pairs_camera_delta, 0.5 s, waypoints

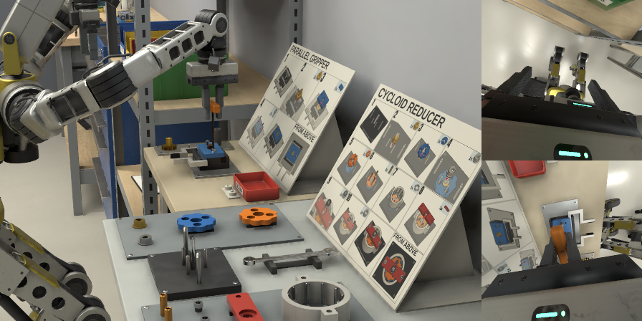R -65 -109 1873, 1 96 29, -95 10 -30, 17. L -418 -299 2215, 1 96 29, 38 27 -89, 110. Base. Camera 584, -1 -96 -29

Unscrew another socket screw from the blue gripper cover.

R: position x=-1 y=+1 z=+0 rotation rx=-0.3 ry=-58.3 rz=-17.9 grip=-17 | L: position x=+0 y=+0 z=+0 | base forward=+0 left=+0 turn_left=+0.0
